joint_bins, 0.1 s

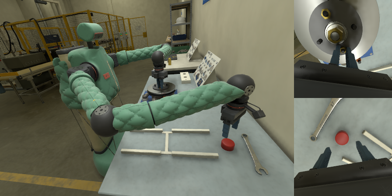R joints 81 48 -74 72 -99 97 -115, 939 -466 103, 0 0 -100, -67 -74 0, 72. L joints 94 23 -87 118 94 -93 152, 589 -81 156, 0 1 -100, 85 -53 0, 17. Torso joints 562. Base. Camera 729 -973 535, -24 86 -45, 97 21 -12

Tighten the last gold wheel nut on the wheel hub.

128 128 128 128 128 128 128 166 128 128 128 128 128 128 116 32 128 128 128 128
